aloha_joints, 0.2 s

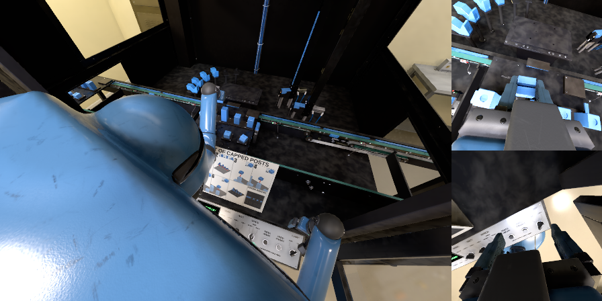R joints -25 0 115 -1 -110 10, 407 -67 113, 8 3 -100, 26 -97 0, 94. L joints 49 36 83 11 -70 -12, 577 718 307, 63 44 -64, 57 -82 0, 37. Torso joints 686. Base. Head 51 53. Camera 77 58 854, 38 47 -80, 77 -63 0
[0.847, 0.631, 1.448, 0.191, -1.228, -0.217, 0.39, -0.434, -0.005, 2.004, -0.012, -1.913, 0.167, 1.00, 0.686, 0.000, 0.000, 0.000, 0.884, 0.923]

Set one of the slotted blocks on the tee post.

[0.946, 0.637, 1.460, 0.290, -1.272, -0.327, 0.00, -0.434, -0.005, 2.005, -0.013, -1.913, 0.167, 1.00, 0.686, 0.000, 0.000, 0.000, 0.884, 0.923]
